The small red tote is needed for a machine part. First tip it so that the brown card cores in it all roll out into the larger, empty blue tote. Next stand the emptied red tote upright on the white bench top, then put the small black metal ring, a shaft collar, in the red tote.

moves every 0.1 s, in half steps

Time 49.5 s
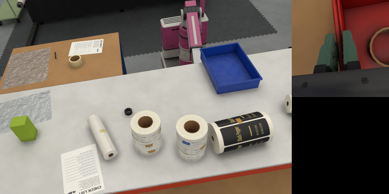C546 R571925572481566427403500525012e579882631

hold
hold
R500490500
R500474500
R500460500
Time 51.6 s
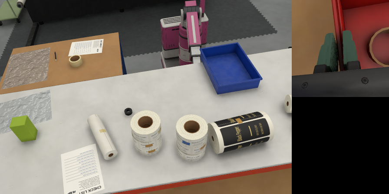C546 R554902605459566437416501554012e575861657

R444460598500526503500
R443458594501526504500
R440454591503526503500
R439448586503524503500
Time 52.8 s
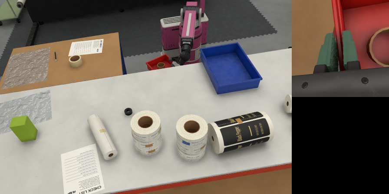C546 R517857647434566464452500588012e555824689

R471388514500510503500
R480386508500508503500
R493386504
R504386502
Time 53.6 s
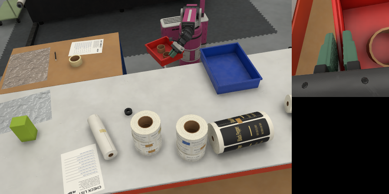C546 R520813649434566464453500588012e556785690

R558402480500482503500
R564406477501480501500
R571412470501478501500
R576416466501476501500
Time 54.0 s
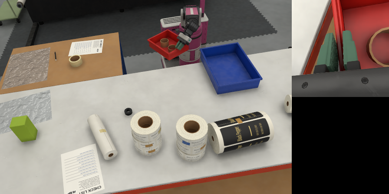C546 R536791644440566454439500579012e565769690

R581422461501474501500
R586428457501474501500
R590436452501472501500
R593442450501470501500
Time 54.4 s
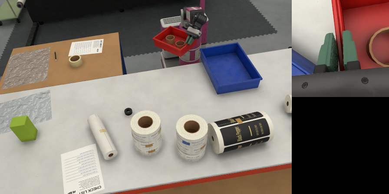C546 R554776635450566444425500566012e576756686

R596450447501470501500
R599458444501468501500
R602464441501468501500
R603468440501468501500
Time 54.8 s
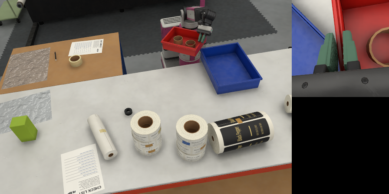C546 R575768624464566434412500548012e588747680

R605474439501466501500
R605480439501466501500
R605484439501466501500
R605484439501466501500
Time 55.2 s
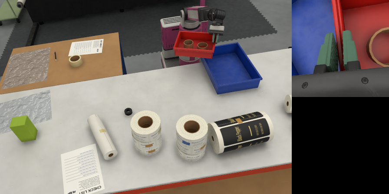C546 R594764614479566428404500528012e600742671

R600480443499470499500
R594476448497476494500
R579470458499482490500
R560470470499488490500
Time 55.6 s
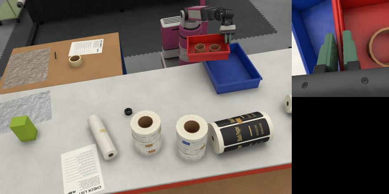C546 R614759603496566425401505510012e610738662

R531480484
R510492493500498500500
R500498497
hold
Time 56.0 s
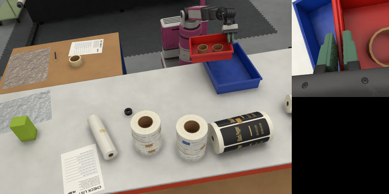C546 R618757601500566425401509508012e612736660

hold
hold
R521480491500500494500
R544458480499498484500
R560440473498498474500
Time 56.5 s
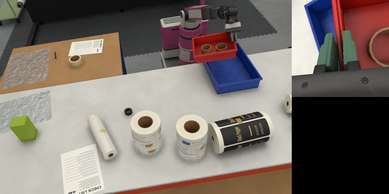C546 R624752599506565425402517507012e614732658

R561430472498500469500
R560424473496500465500
R554424476495500463500
R544432480495500463500
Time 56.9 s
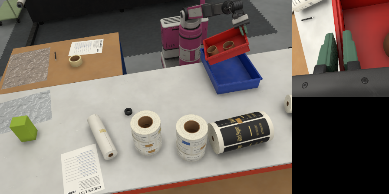C546 R637736594524559423411545507012e618721652

R536436482496500465500
R527442485496498465500
R520448489495498463500
R510456493497500462500
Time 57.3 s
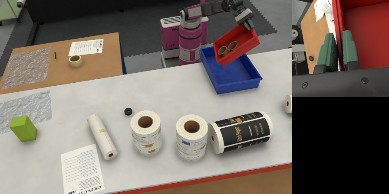C546 R643725591540548422427569505012e617714650

R502462496498500463500
R494468497498500463500
R492474500496500465500
R487480501497500462500
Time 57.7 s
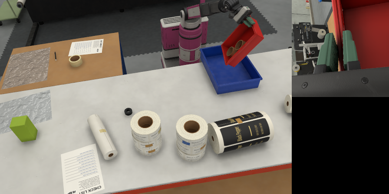C546 R642719590552533421450586503012e611715650

R484486501497500462500
R484492501498500463500
R482498501498500463500
R476502501497502462500
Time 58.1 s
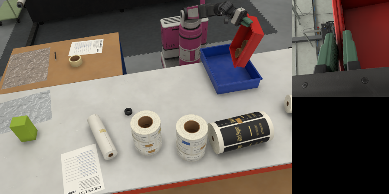C546 R638718591559515421477597502012e605721651

R469506502497502462500
R460508502497500462500
R450510503498500460500
R442512506498500460500
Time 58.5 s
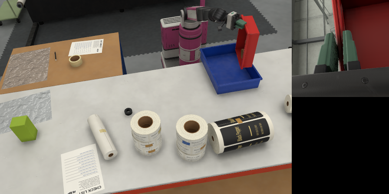C546 R629720591561496421507600500012e597732652

R433516506498500460500
R426520504497500462500
R422524505497500462500
R425526506497502462500
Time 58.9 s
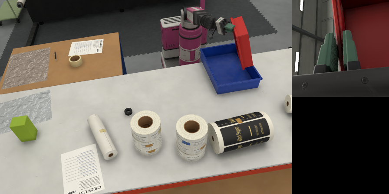C546 R613725593557477421534594497012e585744654

R432528504498502463500
R443526504499500470500
R458520502498500477500
R476510501499500487500
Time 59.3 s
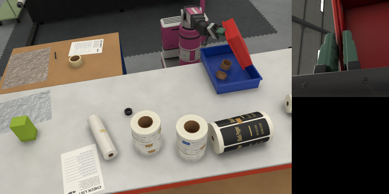C546 R603731593552466421550586496012e577755655

hold
hold
hold
R500498500500500497500
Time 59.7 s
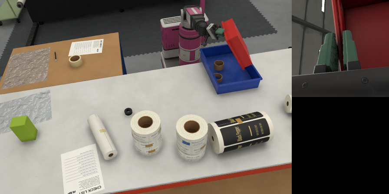C546 R602731593551466421552586496012e576756655

R496496498
R476484490503502500500
R454474481506502506500
R431466475508504509500
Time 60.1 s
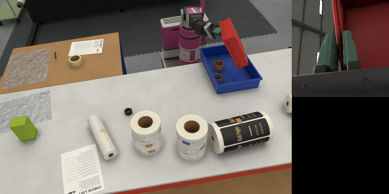C546 R595728591552470420548588499012e572752654

R420464471510506510500
R407466467512508516500
R400468463514508517500
R396474461515508519500
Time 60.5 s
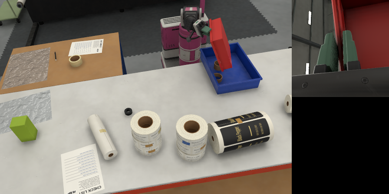C546 R575722583551486415536593506012e556740649

R395482462517510520500
R392488462518510522500
R392494462521510522500
R392500462521510522500
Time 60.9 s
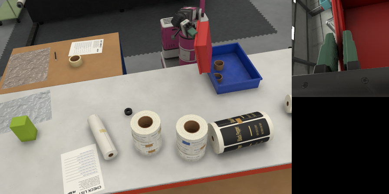C546 R552720575546507411520596518012e537729642

R392502462519510523500
R392506462519510523500
R392510462519510523500
R390514464519510523500
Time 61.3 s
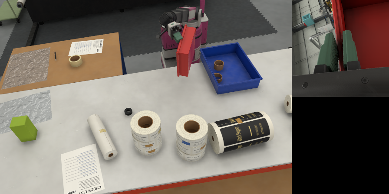C546 R531722568538525411505595529012e520720634

R390516464519510523500
R393516464519510523500
R393518464519510523500
R392518465518510524500
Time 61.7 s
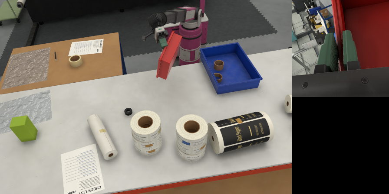C546 R505727560524545414489589544012e504715624

R389520465518510524500
R392520465519512523500
R392522465518512522500
R393524467516510523500
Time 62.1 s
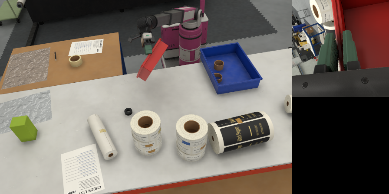C546 R481732552508559420478580556012e489713614

R393524467516510523500
R393524467519510523500
R393526467519512523500
R393528467518512522500
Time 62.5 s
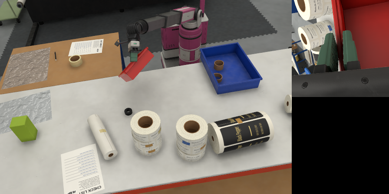C546 R461737546493568427471569566012e474713603

R395528468518510522500
R395530468518510522500
R397532468518510522500
R397534468518510522500
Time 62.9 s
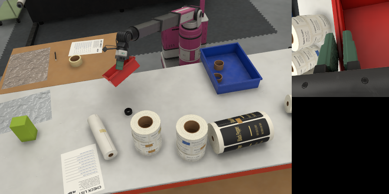C546 R435745538475574438466553577012e460717591

R397534468518510522500
R396536470518512522500
R399540470518512522500
R400540471518510522500
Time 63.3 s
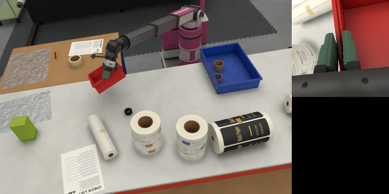C546 R412754531458576450465538586012e446723578

R403542471518510522500
R403544471518510522500
R404546473518512519500
R404550473518512519500
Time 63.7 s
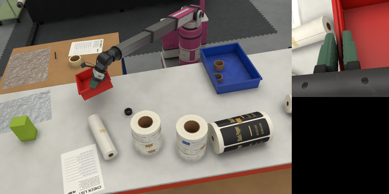C546 R391765525444574463468522592012e432733566

R407550473518510519500
R411556474517510517500
R416560476515510516500
R424566479515510516500
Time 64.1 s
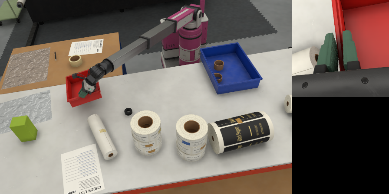C546 R371778519433570475472508596012e418746554

R435568482512508513500
R455566488510506510500
R472562494507504507500
R489554497
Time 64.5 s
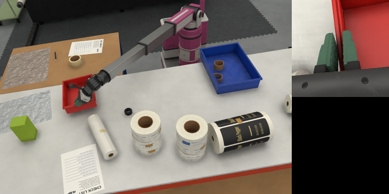C546 R362793516428566481476501597012e411762547

R496544498
R501528501
R503520500504500502532
R503510500
